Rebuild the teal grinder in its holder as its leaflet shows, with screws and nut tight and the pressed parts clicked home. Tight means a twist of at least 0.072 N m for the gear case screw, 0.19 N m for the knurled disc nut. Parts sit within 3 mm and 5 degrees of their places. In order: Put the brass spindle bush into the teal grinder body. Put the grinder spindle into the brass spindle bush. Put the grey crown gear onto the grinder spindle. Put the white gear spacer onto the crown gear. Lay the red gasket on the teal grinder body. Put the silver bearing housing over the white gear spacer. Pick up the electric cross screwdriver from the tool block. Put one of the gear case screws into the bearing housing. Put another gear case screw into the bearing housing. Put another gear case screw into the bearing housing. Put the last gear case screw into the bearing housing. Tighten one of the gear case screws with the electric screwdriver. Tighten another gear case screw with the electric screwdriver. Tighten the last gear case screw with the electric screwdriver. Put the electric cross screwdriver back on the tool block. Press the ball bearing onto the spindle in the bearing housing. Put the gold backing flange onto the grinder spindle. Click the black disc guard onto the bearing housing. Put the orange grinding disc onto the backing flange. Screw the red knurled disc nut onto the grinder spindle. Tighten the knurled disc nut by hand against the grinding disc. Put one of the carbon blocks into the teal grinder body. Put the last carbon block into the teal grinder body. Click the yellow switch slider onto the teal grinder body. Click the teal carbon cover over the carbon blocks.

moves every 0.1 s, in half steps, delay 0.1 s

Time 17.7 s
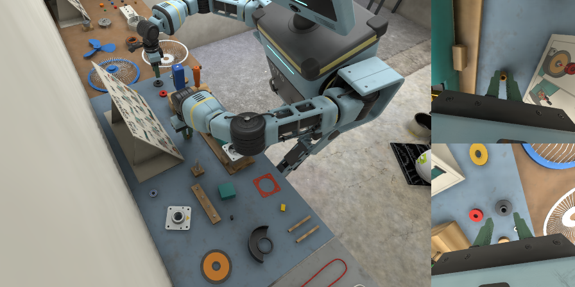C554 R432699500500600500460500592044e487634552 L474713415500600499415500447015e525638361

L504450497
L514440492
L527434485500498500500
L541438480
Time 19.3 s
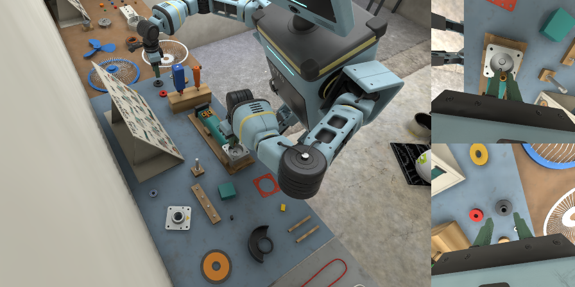C554 R432699500500600500460500592044e487635552 L521693392500600500416499447015e550623323

L507528495
L501522498
L501516498
hold
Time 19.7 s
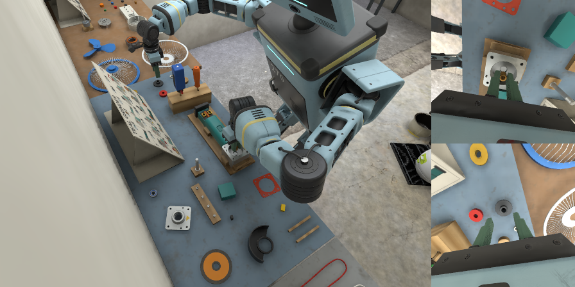C554 R432699500500600500460500592044e487634552 L523698391500600499415500447015e552626322

hold
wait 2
L498502499
hold
L500506500
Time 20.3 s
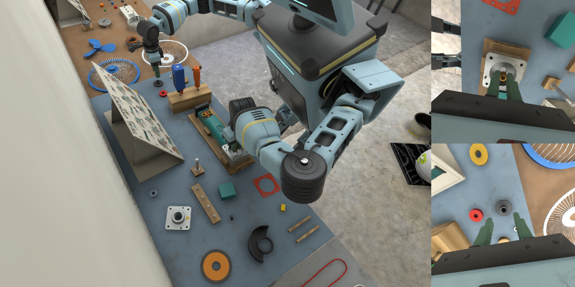C554 R432699500500600500460500592044e487634552 L523699390500600499415500447015e552627321

L500508500
L500510500
L498510499
L498510499
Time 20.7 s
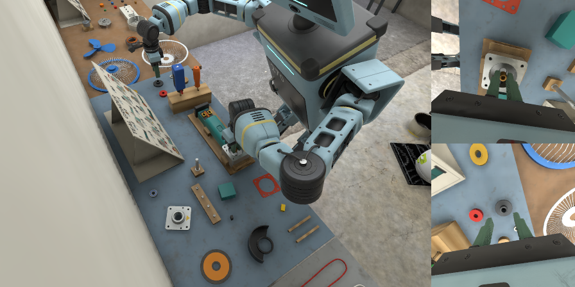C554 R432699500500600500460500592044e487634552 L523701390500600499415500447015e552628321

L500508500
L500508500
L500510500
L500510500
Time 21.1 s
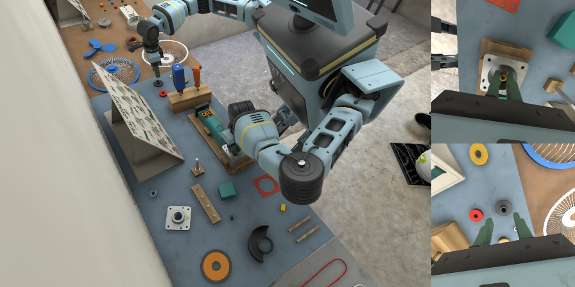C554 R432699500500600500460500592044e487634552 L523703390500600499416500447015e552629322

L500510500
L502510501
L500510500
L499510502
